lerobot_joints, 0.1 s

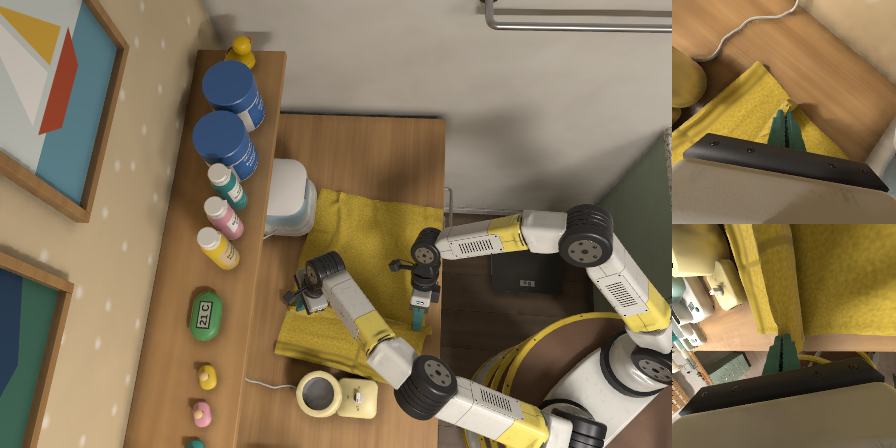R joints -11 49 26 84 10 61 -11, 519 225 972, -38 45 -81, 48 -65 -59, 2. L joints 32 55 41 59 -67 73 83, 765 429 973, 12 37 -92, 94 -33 -1, 2. Camera 387 450 2526, 30 -15 -94, -64 -76 -8
{"right_j1.pos": -11.1, "right_j2.pos": 48.8, "right_j3.pos": 25.6, "right_j4.pos": 84.3, "right_j5.pos": 9.9, "right_j6.pos": 60.7, "right_j7.pos": -10.7, "right_grip.pos": 2, "left_j1.pos": 31.7, "left_j2.pos": 55.3, "left_j3.pos": 41.2, "left_j4.pos": 59.0, "left_j5.pos": -66.6, "left_j6.pos": 73.2, "left_j7.pos": 82.7, "left_grip.pos": 2}

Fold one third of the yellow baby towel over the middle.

{"right_j1.pos": -9.8, "right_j2.pos": 50.2, "right_j3.pos": 25.9, "right_j4.pos": 83.6, "right_j5.pos": 10.3, "right_j6.pos": 61.3, "right_j7.pos": -12.0, "right_grip.pos": 0, "left_j1.pos": 31.0, "left_j2.pos": 55.8, "left_j3.pos": 40.6, "left_j4.pos": 59.1, "left_j5.pos": -67.1, "left_j6.pos": 72.5, "left_j7.pos": 84.3, "left_grip.pos": 0}
